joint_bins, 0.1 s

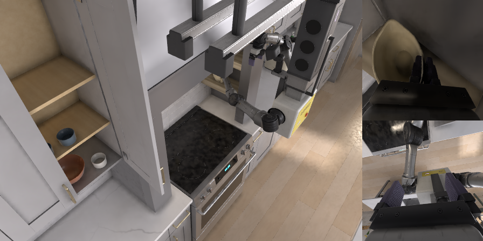R joints 144 3 -79 69 -39 115 -96, 305 58 804, 0 0 -100, 0 -100 0, 94. L joints 74 -17 -41 35 54 -58 -24, 713 -195 367, 38 -64 -67, -86 -51 -1, 10. Torso joints 599. Base. Camera -433 1583 1892, 49 -51 -71, -75 -66 -4

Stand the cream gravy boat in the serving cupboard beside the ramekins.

128 128 128 128 128 128 128 255 128 128 128 128 128 128 128 0 128 128 128 128
